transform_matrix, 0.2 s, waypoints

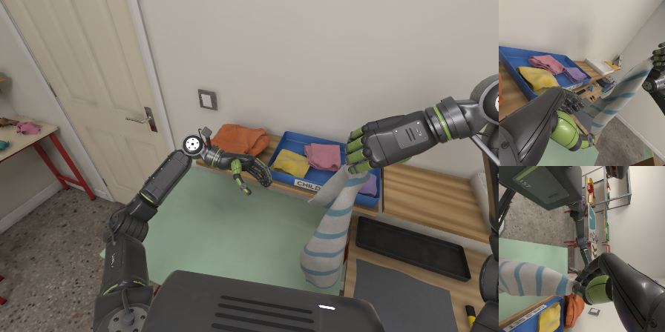R 443 -57 605, 42 40 -82, -70 72 -1, 0, tips 20 40 124, 21 56 126, 4 48 126, -12 47 121, -27 49 109. L 480 161 422, -52 -76 -39, -83 56 1, 55, tips 15 -12 125, 21 -82 125, 4 -81 125, -12 -82 121, -27 -84 109. Base. Camera 29 4 923, 69 28 -67, 38 -93 0
right matrix: -0.585 -0.696 0.417 0.443 -0.571 0.718 0.397 -0.057 -0.576 -0.006 -0.817 0.605; gripper: 0.000; thumb: 0.020 0.040 0.124; index: 0.021 0.056 0.126; middle: 0.004 0.048 0.126; ring: -0.012 0.047 0.121; little: -0.027 0.049 0.109
left matrix: -0.217 -0.827 -0.519 0.480 -0.327 0.563 -0.759 0.161 0.920 0.005 -0.392 0.422; gripper: 0.055; thumb: 0.015 -0.012 0.125; index: 0.021 -0.082 0.125; middle: 0.004 -0.081 0.125; ring: -0.012 -0.082 0.121; little: -0.027 -0.084 0.109
base: 0.000 0.000 0.000

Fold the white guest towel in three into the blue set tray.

right matrix: -0.566 -0.717 0.407 0.441 -0.591 0.697 0.406 -0.059 -0.575 -0.011 -0.818 0.611; thumb: 0.017 0.060 0.115; index: 0.020 0.042 0.121; middle: 0.004 0.042 0.122; little: -0.028 0.049 0.109
left matrix: -0.218 -0.820 -0.529 0.483 -0.315 0.573 -0.757 0.156 0.924 0.001 -0.383 0.430; thumb: 0.015 -0.012 0.124; ring: -0.012 -0.081 0.122
